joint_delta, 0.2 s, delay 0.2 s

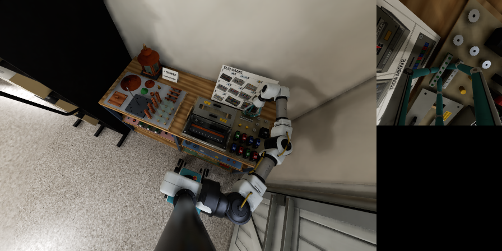R joints 86 30 -74 39 -103 95 10, 724 -283 49, -5 1 -100, -100 3 5, 26, tips 0 -7 199, 21 14 200, -22 13 200. Torso joints 309. Base. Camera 92 12 988, 34 14 -93, 36 -93 -1

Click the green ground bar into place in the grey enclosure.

R548533509615523577583485t500514495i497490498m502490498 B500500500
